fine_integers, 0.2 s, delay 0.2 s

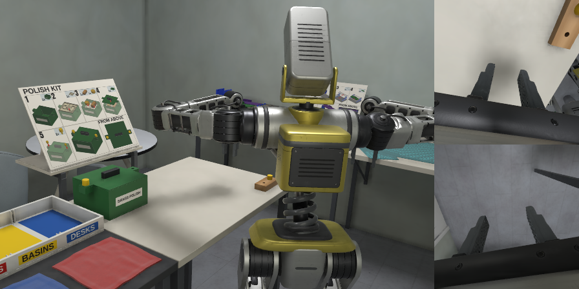R 271 -287 163, 0 0 -100, 42 91 0, 60. L 418 186 142, 0 1 -100, -59 -81 0, 38. Base. Camera -1132 303 610, 96 -4 -27, -3 -100 4
27140,-28710,16279,6829,30657,46,5959,41753,18596,14164,-29829,9746,87,3753,0,0,0

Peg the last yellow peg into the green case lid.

27124,-28708,16272,6828,30664,55,5959,43884,11581,12720,-29850,9762,11,3753,0,2,4
